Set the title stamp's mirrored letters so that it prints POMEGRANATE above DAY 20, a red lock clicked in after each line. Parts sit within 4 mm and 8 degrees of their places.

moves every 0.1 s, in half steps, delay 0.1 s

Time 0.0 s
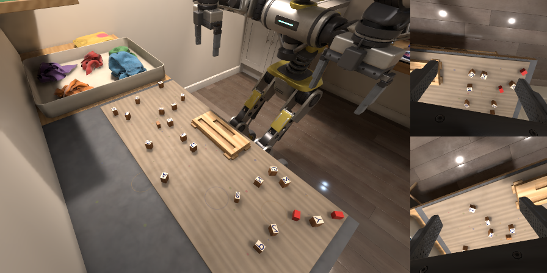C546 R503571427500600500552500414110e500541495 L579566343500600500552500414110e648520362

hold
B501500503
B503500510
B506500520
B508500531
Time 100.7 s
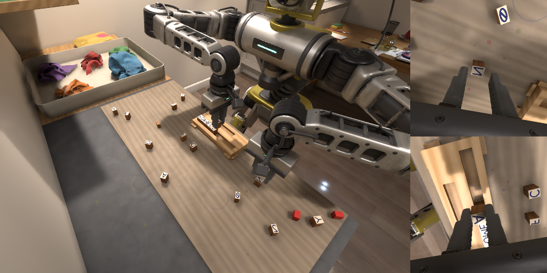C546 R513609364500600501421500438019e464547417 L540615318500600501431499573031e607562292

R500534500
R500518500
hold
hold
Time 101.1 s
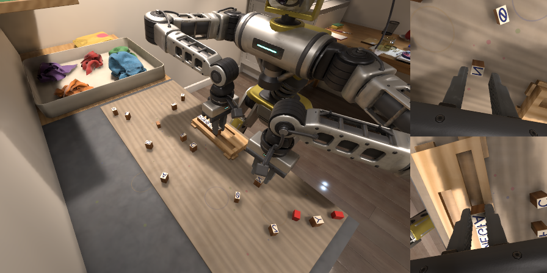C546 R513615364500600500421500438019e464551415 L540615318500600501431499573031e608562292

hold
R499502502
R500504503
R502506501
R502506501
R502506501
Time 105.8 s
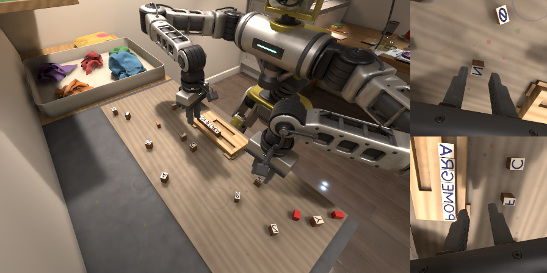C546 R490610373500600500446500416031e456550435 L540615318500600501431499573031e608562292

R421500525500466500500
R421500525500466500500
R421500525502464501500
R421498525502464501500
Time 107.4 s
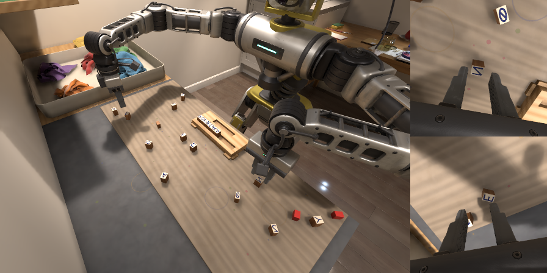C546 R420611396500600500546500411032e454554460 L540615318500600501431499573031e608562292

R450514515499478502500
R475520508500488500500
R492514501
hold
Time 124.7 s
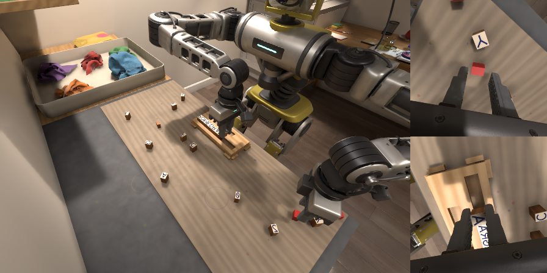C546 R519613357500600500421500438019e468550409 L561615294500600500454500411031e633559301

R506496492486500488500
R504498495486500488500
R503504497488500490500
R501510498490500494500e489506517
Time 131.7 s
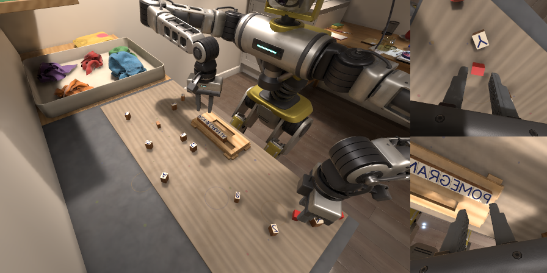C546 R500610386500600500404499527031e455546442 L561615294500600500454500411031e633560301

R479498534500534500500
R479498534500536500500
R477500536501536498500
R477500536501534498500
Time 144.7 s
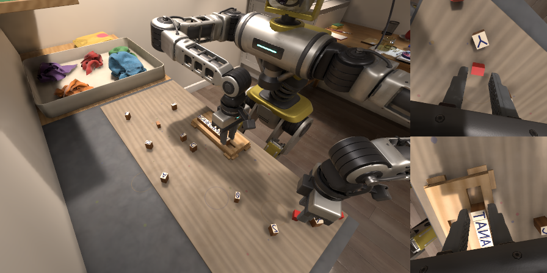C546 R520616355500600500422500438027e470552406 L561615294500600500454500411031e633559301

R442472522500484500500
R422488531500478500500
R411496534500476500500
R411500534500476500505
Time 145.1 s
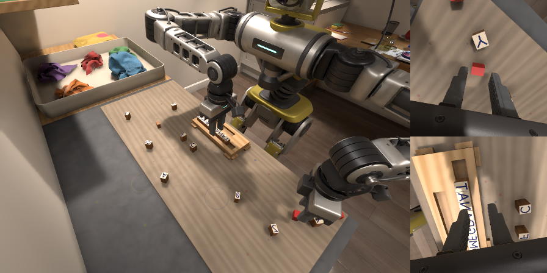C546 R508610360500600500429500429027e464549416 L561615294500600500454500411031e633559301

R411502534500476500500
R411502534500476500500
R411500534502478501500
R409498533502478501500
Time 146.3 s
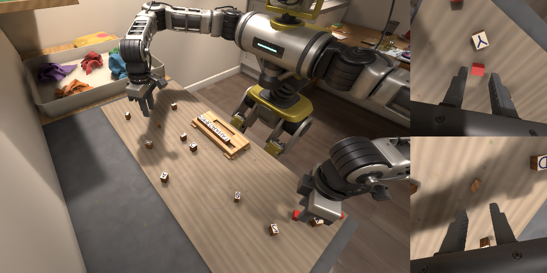C546 R449610383501600500476500403032e453553455 L561615294500600500454500411031e633559301

R412504533499476502500
R419508531502478501500
R446516520502486501500
R475520508500492500500
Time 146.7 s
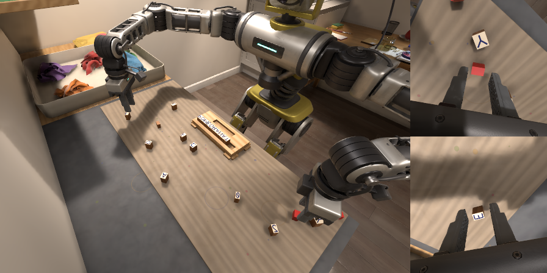C546 R429611391500600500494500400032e453554458 L561615294500600500454500411031e633559301

R492514504
hold
hold
R501500498
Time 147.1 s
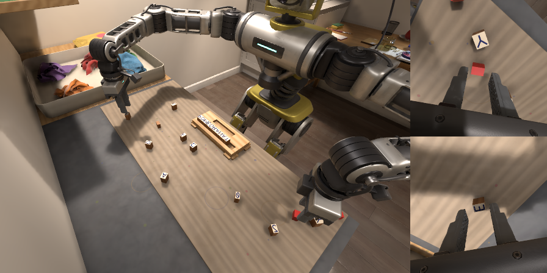C546 R426614392501600500497500400032e453556458 L561615294500600500454500411031e633559301

hold
hold
R500514500499502502500
R502528501
R502534501
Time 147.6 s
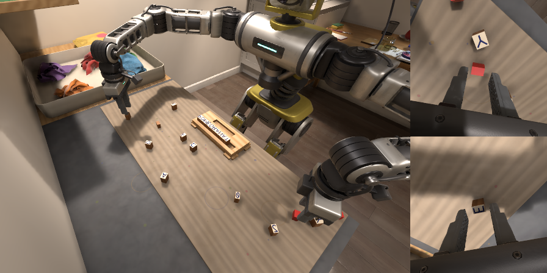C546 R426616392500600500496500400032e453556459 L561615294500600500454500411031e633559301

R500532500
R500524500
R500516500
hold
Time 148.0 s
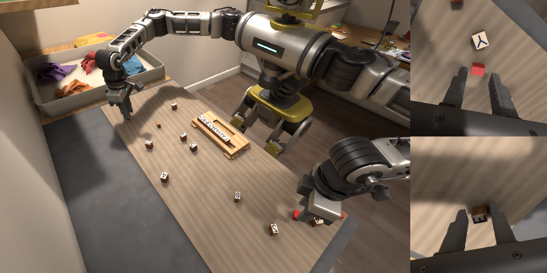C546 R427622392500600500496500400032e453559459 L561615294500600500454500411031e633559301

R500502500
R500500500500500500468
hold
hold
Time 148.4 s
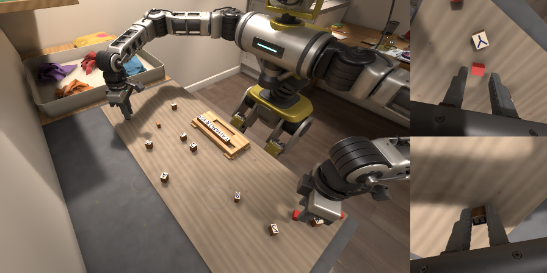C546 R426623392500600500496500400019e453559459 L561615294500600500454500411031e633559301

hold
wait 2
R500488500
R500474500
R500458500
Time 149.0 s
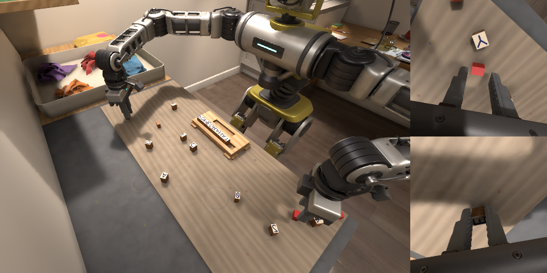C546 R426621392500600500496500400019e453559459 L561615294500600500454500411031e633559301

R504450498500502500500e502472501
R525450489500506500500
R550458482503512500500
R569472472500518500500
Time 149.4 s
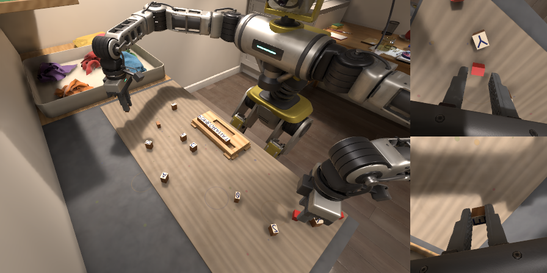C546 R430611390499600500493500400019e454554459 L561615294500600500454500411031e633560301

R581488466500520500500
R586496463500522500500
R590500461500522500500
R590500461498522499500
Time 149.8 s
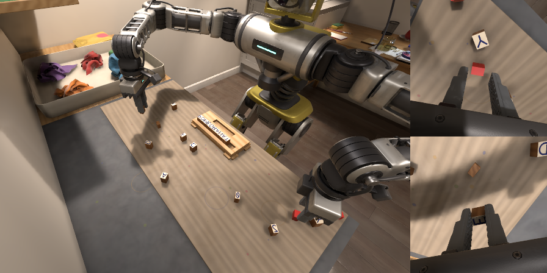C546 R448608383499600500477500403019e454552455 L561615294500600500454500411031e633560301

R589500463500522497500
R588500464500524497500
R588500464500524500500
R589500463500522500500
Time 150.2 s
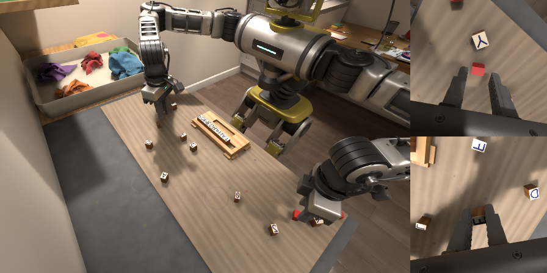C546 R468608374500600500461500408019e454551447 L561615294500600500454500411031e633560301

R589498463500522500500e512486439
R589498463498522499500
R589498463498522499500
R588500464500524500500
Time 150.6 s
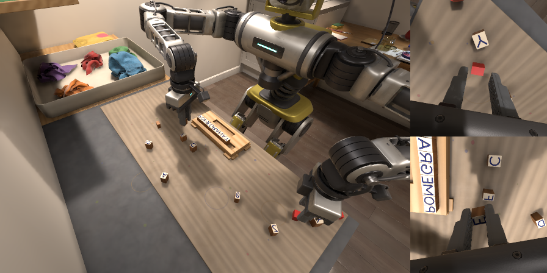C546 R487608366499600500446500416019e457548433 L561615294500600500454500411031e633559301

R588496464500524500500
R589496463498522499500
R589498463498522499500
R588502464500522500500
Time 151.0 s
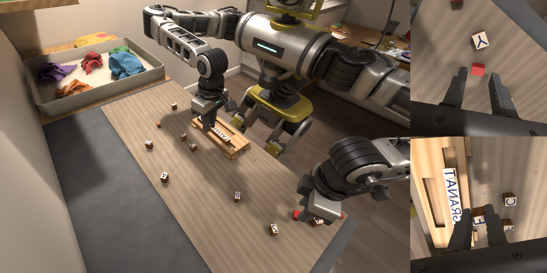C546 R507607358500600500432500427019e463547417 L561615294500600500454500411031e633559301

R584506466500522500500
R562522474500516500500
R537538484498510499500
R516538493
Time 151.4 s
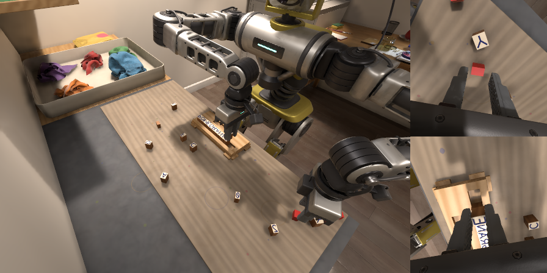C546 R523610351499600501422500437019e473548404 L562615294500600500454500411031e633559301

R504530498
R500516500
hold
hold
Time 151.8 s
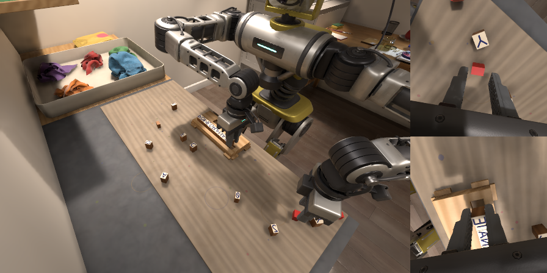C546 R524616351500600500422500438019e474551402 L561615294500600500454500411031e633559301

hold
R500502500e503492500
R502504501
R502504501
hold
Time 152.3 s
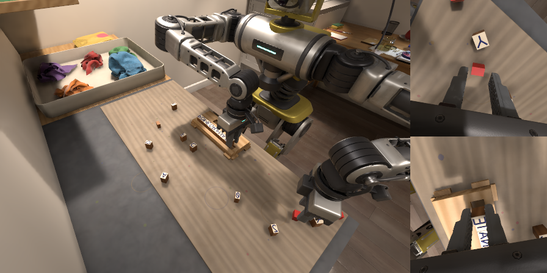C546 R524616351500600500422500438019e474551402 L561615294500600500454500411031e633560301

R499506502
R499506502
R499506502
R499504502
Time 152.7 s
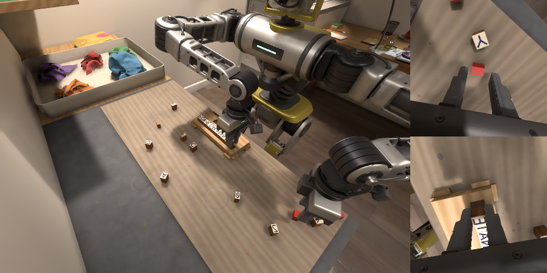C546 R524617351500600500422500438019e474551402 L561615294500600500454500411031e633560301

R499506502
R499508502
R500508500
R500506500
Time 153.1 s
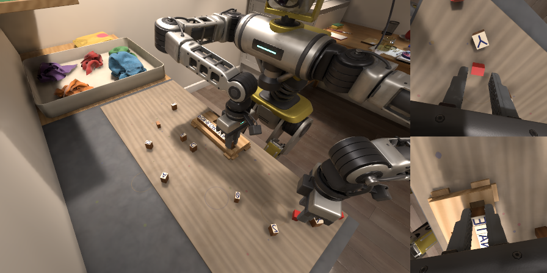C546 R524619351500600500422500438019e474552402 L561615294500600500454500411031e633560301

R499502502
hold
R497500503
hold
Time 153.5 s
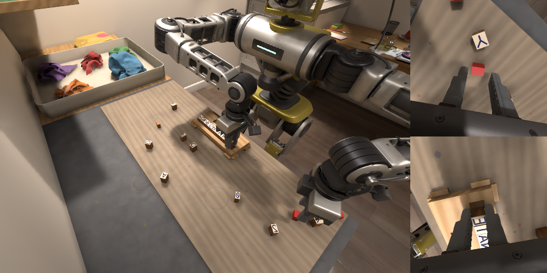C546 R523619352500600500422500438019e474552402 L561615294500600500454500411031e633560301

hold
R499502502
hold
hold
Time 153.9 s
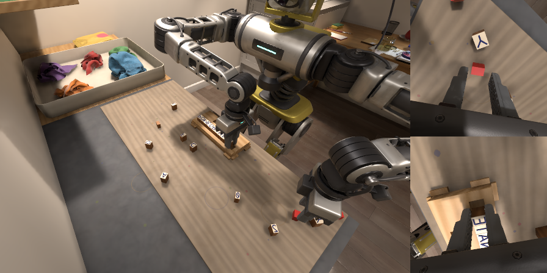C546 R523619352500600500422500438019e473552403 L561615294500600500454500411031e633560301

R499500502
R497500503
hold
R499500502
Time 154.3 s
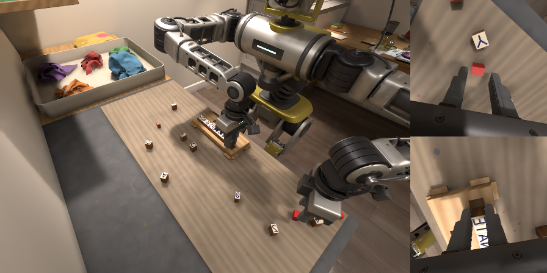C546 R523619352500600500422500438019e473552403 L561615294500600500454500411031e633560301

hold
R497500503
hold
hold
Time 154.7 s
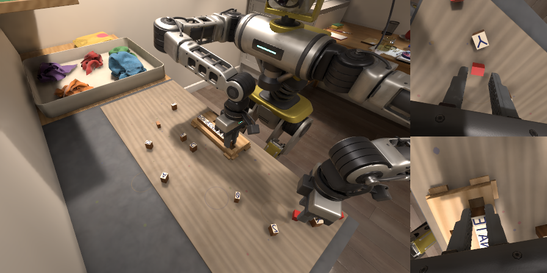C546 R523619352500600500422500438019e473552403 L561615294500600500454500411031e633560301

R499500502
R497500503
hold
R497500503
hold
R500500500500500500500
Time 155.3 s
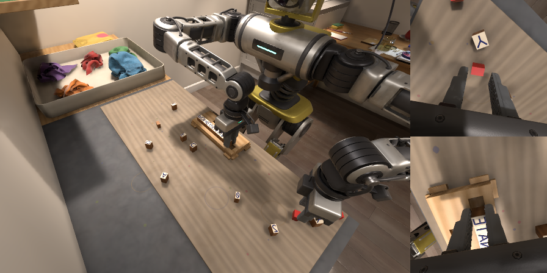C546 R522619353500600499422500438019e472552404 L561615294500600500454500411031e633560301

hold
R499500502502500501500
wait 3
R500502500
R501502498
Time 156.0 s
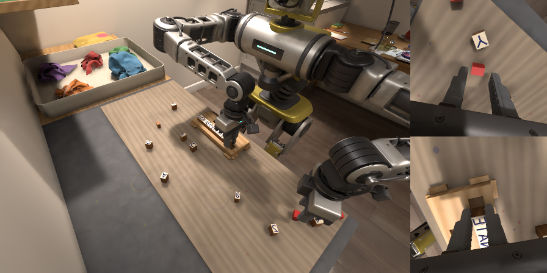C546 R522619353500600500422500438019e472552404 L561615294500600500454500411031e633560301

hold
R501500498500500500514
R501500498500500500508
R501498498
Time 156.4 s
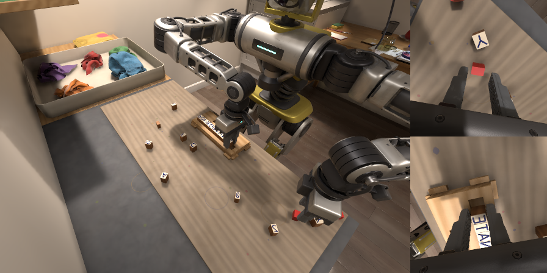C546 R523619352500600500422500438033e473552403 L561615294500600500454500411031e633560301

R500488500
R499474502500498500500
R492464501500490500500
R482462500500482500500
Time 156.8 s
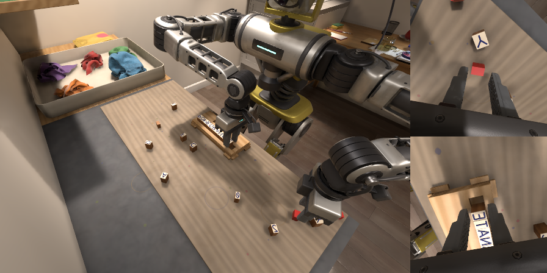C546 R523616352500600500422500437027e473550403 L561615294500600500454500411031e633560301

R469472500500474500500
R462486502502466501500
R462494502502464501500
R462496502500464500500
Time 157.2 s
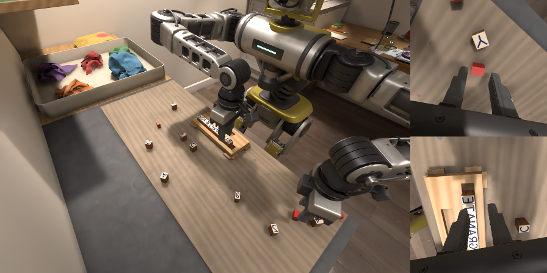C546 R517610353499600500436500423027e470548407 L561615294500600500454500411031e633560301

R460498500500464500500
R457498501500464500500
R459498502500464500500
R462500502500464500505
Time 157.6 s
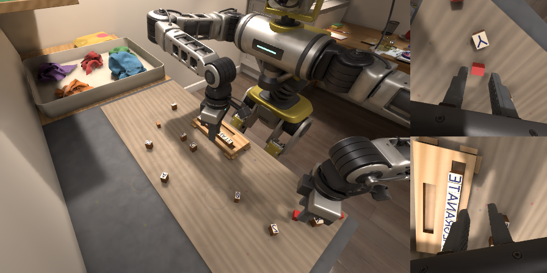C546 R508610353499600500459500409027e467549412 L561615294500600500454500411031e633560301

R460500500500466500500
R460500500500466500497
R460500500500464500500
R462500502502464501500
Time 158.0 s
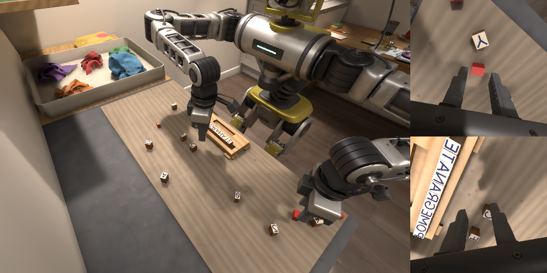C546 R499610353500600500485500401031e464550416 L561615294500600500454500411031e633560301

R462500502502464501500
R462502502500464500500
R461500503500464500500
R460500500500464500500
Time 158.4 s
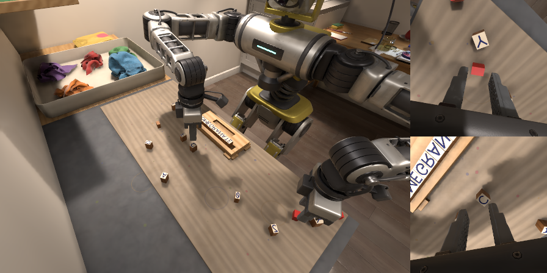C546 R490610354499600500513500401029e462551420 L561615294500600500454500411031e633560301

R460500500500464500505
R462500502500464500500
R462500502500464500497
R460500500500464500500
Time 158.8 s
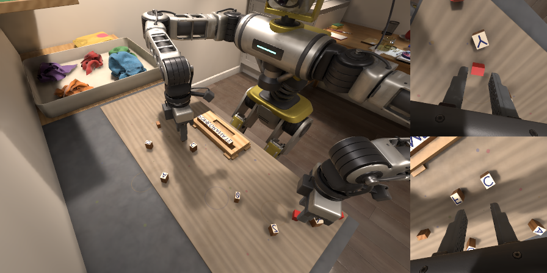C546 R482610354500600500539500408034e460552423 L561615294500600500454500411031e633560301

R460500500502464501500
R459500502502464501500
R459500502500464500500
R460500500500464500500
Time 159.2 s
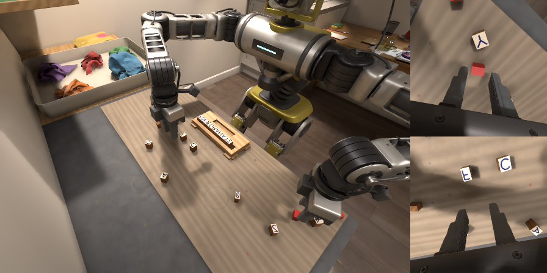C546 R473610354499600500563501422031e459553425 L561615294500600500454500411031e633560301

R462500502500464500500
R462500502500464500500
R460500500500464500500
R460502500500464500500
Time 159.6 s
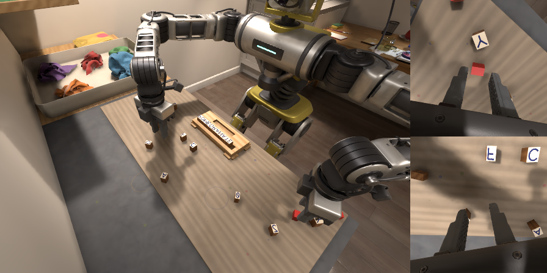C546 R464610355500600500582500443031e458554427 L561615294500600500454500411031e633560301

R462506502500466500500
R463512503500468500500
R473520501499476502500
R486524501499486502500
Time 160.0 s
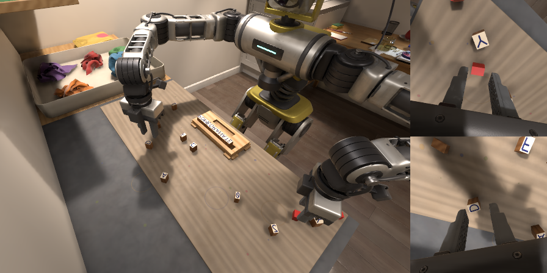C546 R456611355500600500594500466031e458555427 L561615294500600500454500411031e633560301

R494514500
hold
hold
L500512500500494500500
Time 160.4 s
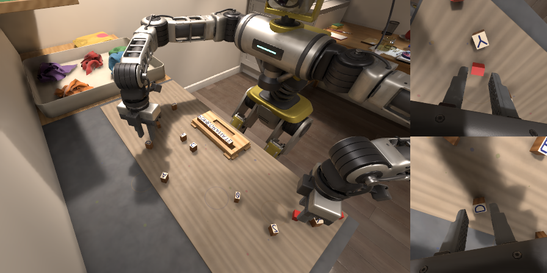C546 R454614355500600500596500472031e458557428 L561615294500600500454500411031e633560301

L500524500500490500500
L502528501500492500500
L500528500
L500522500
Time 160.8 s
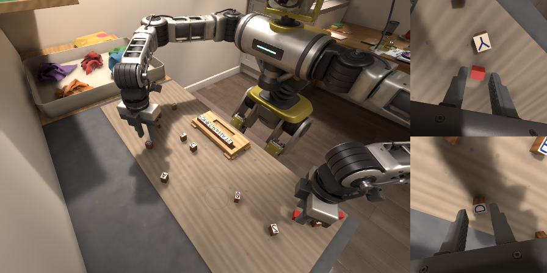C546 R454614355499600500596500472031e458557428 L561620294500600500459500409031e633561301

L500514500
hold
L500502500
L500500500500500500469
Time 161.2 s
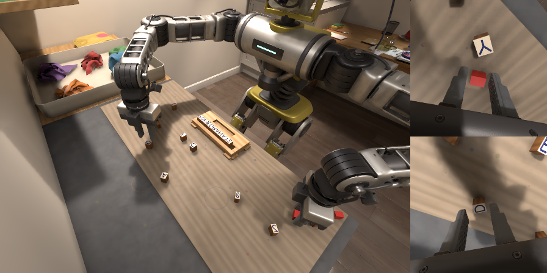C546 R454614355499600500596500472031e458557428 L562623294500600500459500409031e633561300

hold
hold
hold
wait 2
L500488500
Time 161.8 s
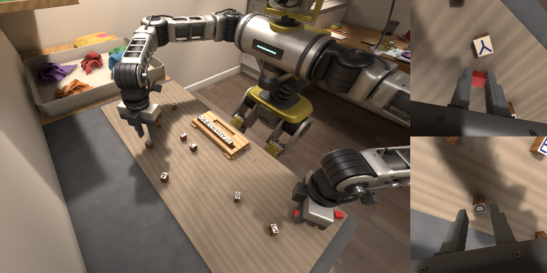C546 R454614355499600500596500472031e458557428 L562623294500600500459501409019e633561300

L500472500
L500456500
L497446503
L489444517500504500500
